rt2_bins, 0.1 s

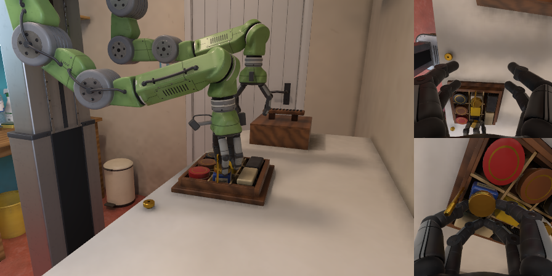R 553 -58 66, 9 6 -99, -54 84 1, 37, tips 18 -27 146, 18 26 147, -18 7 146, -18 -5 146. L 537 250 163, 0 0 -100, 100 10 0, 79, tips 19 48 146, 18 -48 147, -18 -48 147, -18 48 146. Base. Camera 763 -740 333, -36 90 -26, 93 37 0

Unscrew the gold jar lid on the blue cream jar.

0 128 128 128 128 128 128 176 128 128 128 128 129 128 128 128 128 128 128 128 128 128 128 128 128 128 94 128 128 128 128 128 128 128 128 128 128 128 128 128 128 128
